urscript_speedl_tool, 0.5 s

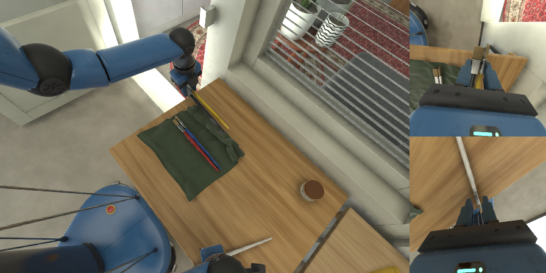R 74 628 -68, 0 100 0, 22 0 -98, 23. L -1 619 490, 11 99 9, 75 -14 64, 30. Base. Camera 679, 9 90 43, 100 -9 0

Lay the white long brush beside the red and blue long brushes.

speedl(in_tool([0.004, -0.005, 0.042, 0.02, -0.01, 0.01]), a=5) # right
rq_move(213) # right
speedl(in_tool([0.000, 0.000, 0.000, 0.00, 0.00, 0.00]), a=5) # left
rq_move(198) # left
set_base([0.000, 0.000, 0.000])
